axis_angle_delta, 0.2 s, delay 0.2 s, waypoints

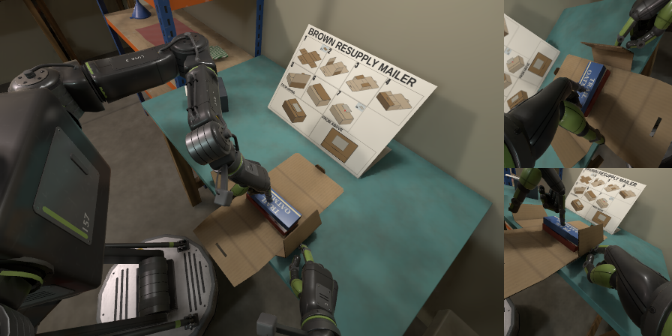R 469 -199 16, -9 42 -91, 67 70 26, 0, tips 33 78 95, 27 109 121, 6 40 64, -10 38 59, -22 38 54. L 409 -15 65, -15 1 -99, -98 10 15, 71, tips 15 12 123, 15 -105 124, 6 -43 75, -10 -40 67, -22 -39 60. Base. Camera 327 -287 591, 18 57 -80, 96 -27 3

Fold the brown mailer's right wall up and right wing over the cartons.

right position: -0.2 2.0 0.9; rotation: -0.04 -0.76 0.65 10.2; thumb: 0.0 0.0 0.0; index: 0.2 0.1 0.0; middle: 0.0 -0.1 0.1; ring: 0.0 0.0 0.0; little: 0.0 0.0 0.0
left position: -0.1 0.1 -0.5; rotation: 0.04 1.00 0.00 1.8; gripper: 7.1; thumb: 0.1 0.1 0.0; index: 0.1 -0.2 -0.1; middle: 0.0 0.0 -0.1; ring: 0.0 0.0 0.0; little: 0.1 0.0 0.0
base: 0.0 0.0 0.0
